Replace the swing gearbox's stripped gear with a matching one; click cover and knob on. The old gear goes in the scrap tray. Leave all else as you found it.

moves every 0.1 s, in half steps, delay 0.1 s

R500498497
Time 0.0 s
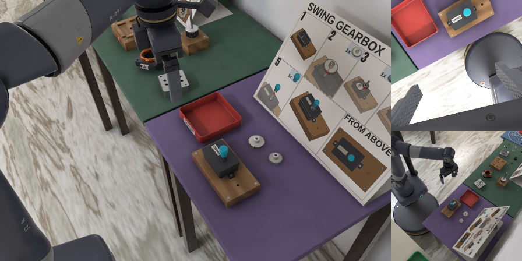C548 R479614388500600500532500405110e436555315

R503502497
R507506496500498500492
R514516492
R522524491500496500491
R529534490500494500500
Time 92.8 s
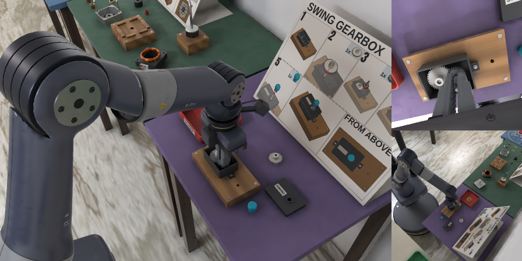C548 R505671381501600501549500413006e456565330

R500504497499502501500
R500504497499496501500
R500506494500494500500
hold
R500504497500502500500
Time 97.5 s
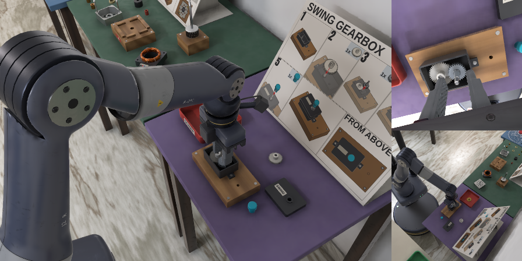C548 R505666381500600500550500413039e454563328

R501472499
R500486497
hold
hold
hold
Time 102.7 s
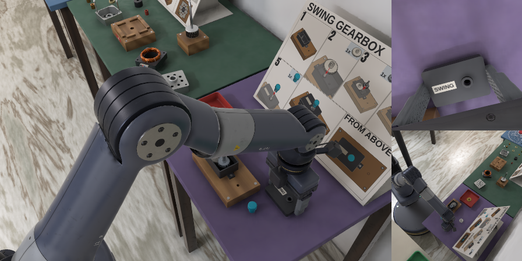C548 R540684363500600500550500413081e479578328

R499474499
R500466497
R500460497
R497456497
R497450497
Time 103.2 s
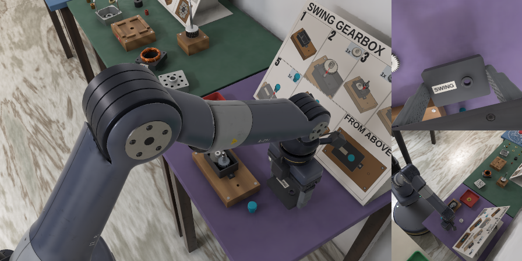C548 R540674363500600500550500413081e476574326

R496446501
R491446505
R481450512
R467458517
R453472525
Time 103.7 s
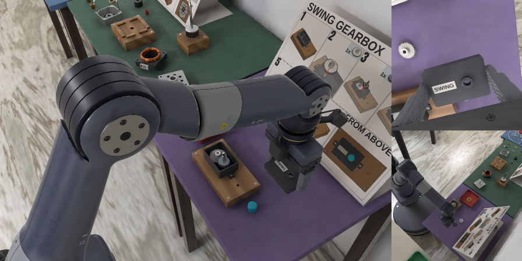C548 R536661366500600500550500413081e469569325

R447484531500502500500
R444492531
R444496528
R445496529
R447496531
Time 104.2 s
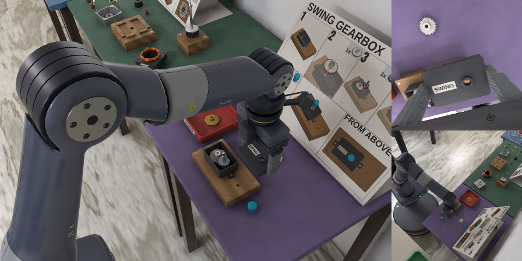C548 R522659373500600499549499413081e462566326

R447498528
R450502525
R451498524
R457496521
R463502519
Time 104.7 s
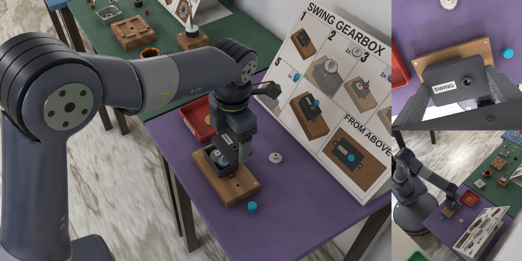C548 R509659381500600500549499413081e455563327

R470510515
R483516508
R496520501
R501516499
R501510499
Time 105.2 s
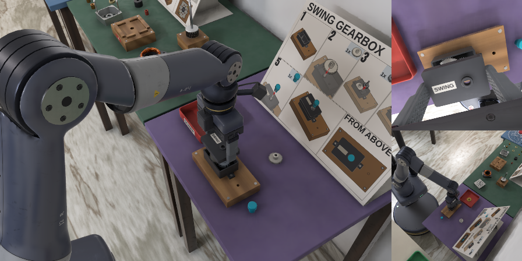C548 R504663384500600500549500413081e454564329

R499504499
hold
hold
hold
R501502499
R501504499
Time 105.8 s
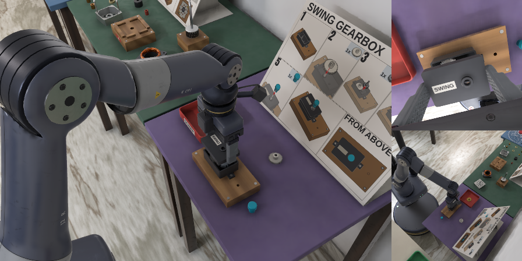C548 R504664384500600500549500413081e454564330

R499506499
R497506497503498500500
R499504499
R500504497500500500500
R499504499
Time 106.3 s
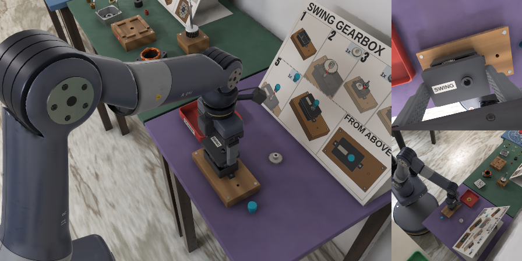C548 R504666384500600500550500413081e455564330

R499504499
R500504497
R500504497
R500504497
R499504499
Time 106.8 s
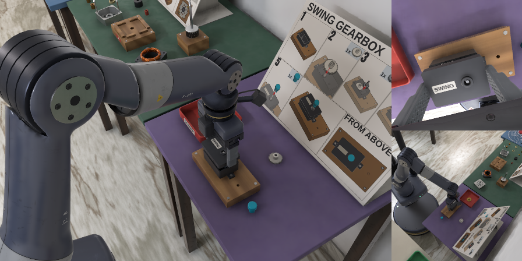C548 R504667384500600500550500413081e455565331

R499504499
R500504497
R500504497
R500504497
R500504497
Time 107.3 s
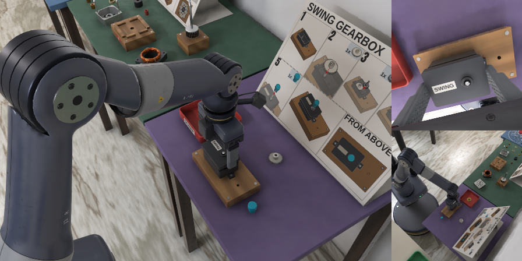C548 R504669384500600500550500413081e456565331

R500504497
hold
R500502500
R500504500
R499504499
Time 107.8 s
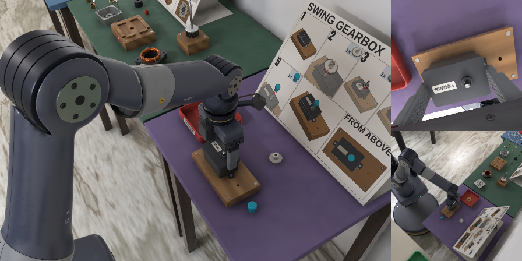C548 R504670385500600500550500413081e456565332

R499502499
hold
hold
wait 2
R500500497
R500502497
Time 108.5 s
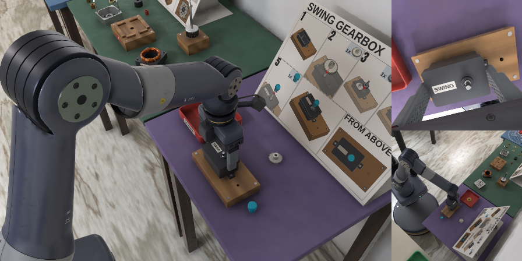C548 R504671385500600500550500413081e456566332

R499504499
R499502499
R499502499
R497502497
R497502497
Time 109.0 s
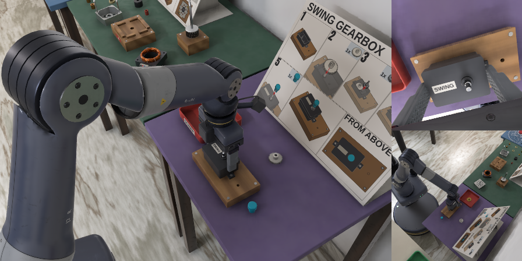C548 R504672385500600500550500413081e456566332

R499502499
R499502499
R499502499
R499502499
R500502500
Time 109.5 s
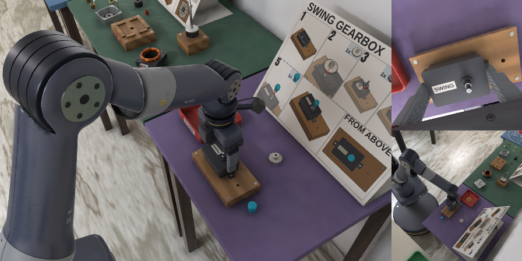C548 R504673384500600500550500413081e457566332

R500502500
R500502500
R500504500
R500506500
hold
R500508500
R500508500
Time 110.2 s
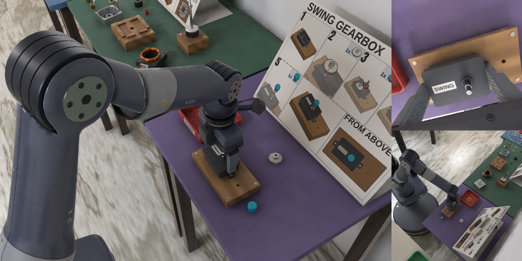C548 R504673384500600500550500413081e457566333

R500510500
R499512499
R499514499
R499516499
hold
R499518499
R499520499
R499522499
R500500500
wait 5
R499500499
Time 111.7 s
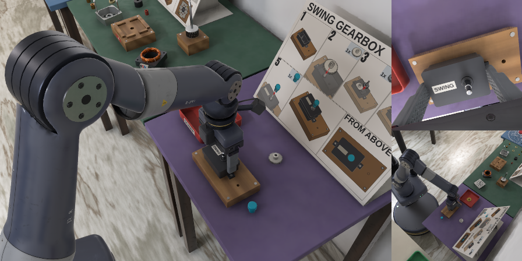C548 R504673384500600500550500413081e457566333

R499498499
hold
R499496499
hold
R499494499
hold
hold
hold
hold
hold
R499498499
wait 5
R499498499500500500514
R499498499500500500512
hold
hold
hold
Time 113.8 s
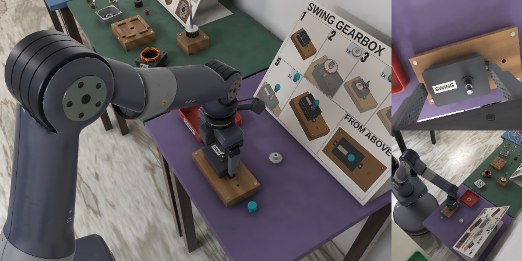C548 R504673385500600500550500413093e457566333

hold
R500494497
R500488497
R500480497
R500472497
R501464499
R503458497500500500503
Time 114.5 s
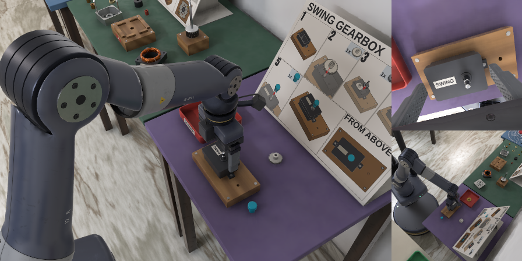C548 R504668384500600500550500413093e455565331

R508458485
R514460471500500500485
R521474455
R527490444500500500478
R527500439
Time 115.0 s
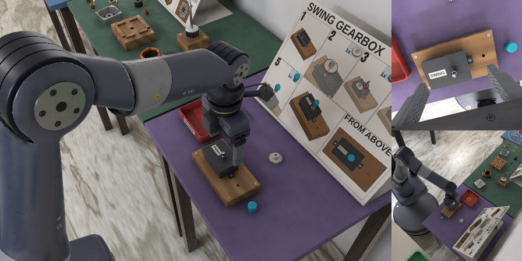C548 R508659377500600500550500413078e454562324

R527502439500500500484
R529500440
R530500439500500500486
R530506442
R527514447500500500488
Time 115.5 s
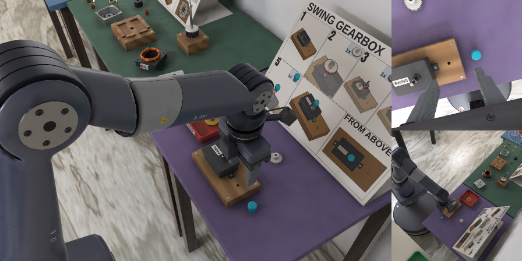C548 R516660361500600500550501413047e456561318

R515530464
R508544479
R503548492499502499500
R500540497
R497534500
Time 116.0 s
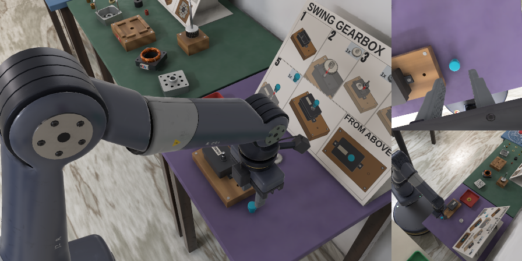C548 R519670354500600500549500413037e461563319

R499528501
R500520500
R500512500
hold
R500500500
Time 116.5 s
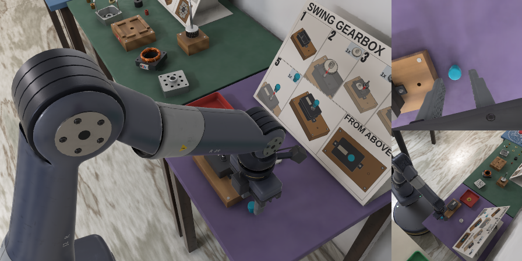C548 R519676355500600500549500413037e463564320

hold
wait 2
R499502499500500500503
R500508500500500500495
R500516500
R499520499500500500491
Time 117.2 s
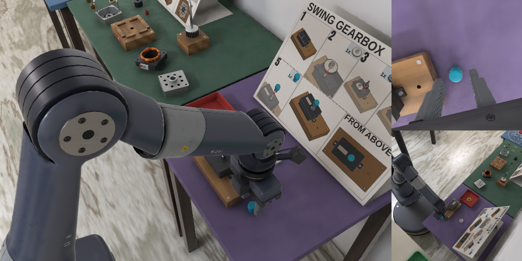C548 R520678355500600500549500413032e464565321

R499522499
R500520500
R500516500
R501512499
hold
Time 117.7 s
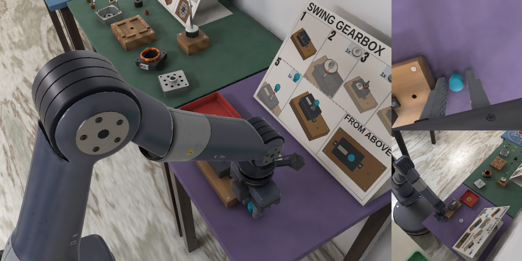C548 R520683355500600500549500413029e467567323

R499500499501500499503
R499498499
R499498499500500500496
hold
hold
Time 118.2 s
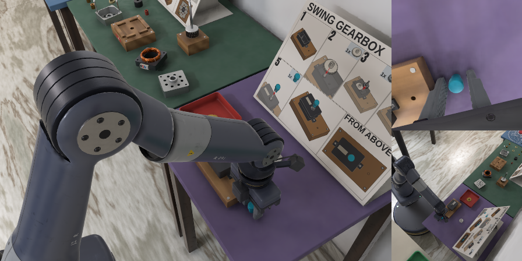C548 R520684355500600500549500413028e467567323

hold
hold
R499498499500500500496
R497498500
R497500500500500500476
hold
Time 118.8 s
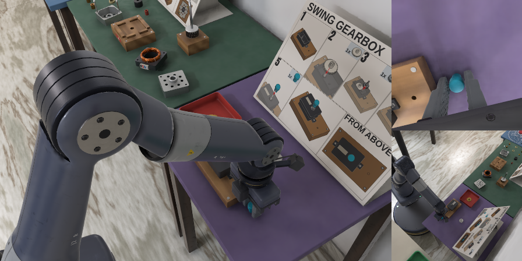C548 R520683355500600500549500413020e467567323

hold
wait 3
R499496499
R499490499
R499480499
R500470500
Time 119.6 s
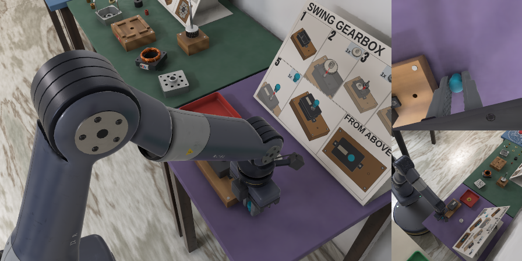C548 R519681355500600500549500413018e466566322

R500464500
R499460499
R499456499
R500452500
R499448501501498501500
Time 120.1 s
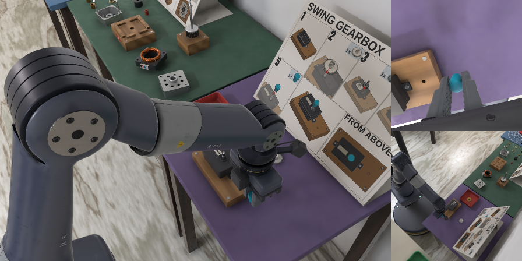C548 R520670356500600500549500413018e460563319

R497444506
R491450517500500500500
R482458531
R475474540
R472488546
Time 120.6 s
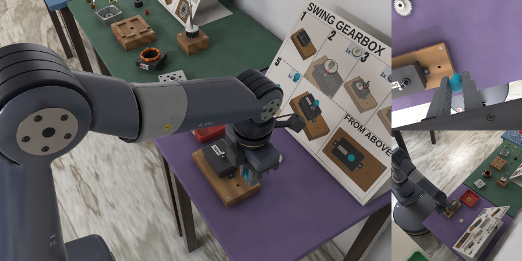C548 R517659361500600500550500413018e456561318

R472498549
R472502549
R473502547
R475500546
R476498542
